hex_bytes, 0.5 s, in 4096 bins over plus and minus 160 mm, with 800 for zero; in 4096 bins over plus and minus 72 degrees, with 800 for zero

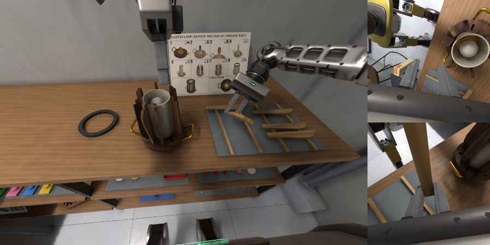R 165 298 315, -51 71 -49, -85 -31 44, 20. L -43 133 253, 5 94 -35, -14 35 93, 36. Base. Head -5 48. Camera 424, 0 74 67, 100 0 0

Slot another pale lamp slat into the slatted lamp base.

7F77FC7E6706816A0FFFF73C7DF7DB8657265FAAC0800800800800800
